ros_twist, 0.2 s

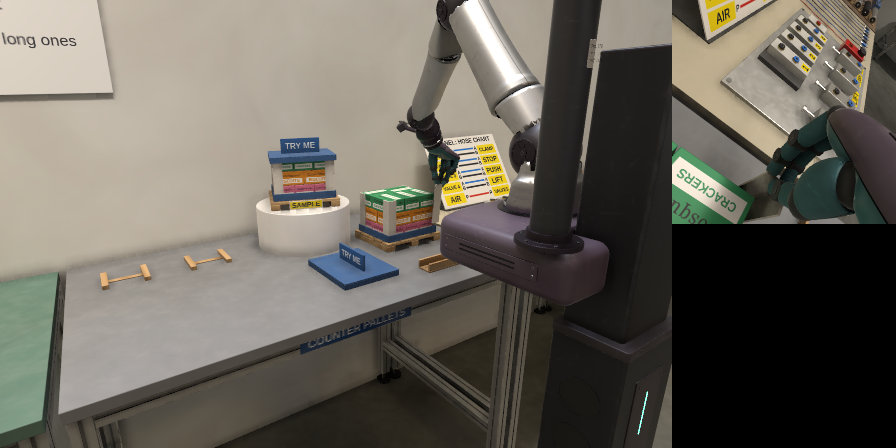R 557 -238 1008, 3 1 -100, 8 -100 -1, 0, tips 15 40 124, 23 55 125, 6 53 125, -10 43 56, -22 42 51. Base. Camera -390 695 1275, 82 -48 -29, -51 -86 -3

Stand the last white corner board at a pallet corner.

twist: {linear: {x: 0.005, y: 0.008, z: -0.009}, angular: {x: 0.07, y: -0.15, z: 0.05}}
gripper: {position: 0.000}
thumb: {thumb_x: 0.000, thumb_y: 0.000, thumb_z: 0.000}
index: {index_x: 0.000, index_y: 0.000, index_z: 0.000}
middle: {middle_x: 0.000, middle_y: 0.000, middle_z: 0.000}
ring: {ring_x: 0.000, ring_y: 0.000, ring_z: 0.000}
little: {little_x: 0.000, little_y: 0.000, little_z: 0.000}
cmd_vel: {linear: {x: 0.000, y: 0.000}, angular: {z: 0.00}}
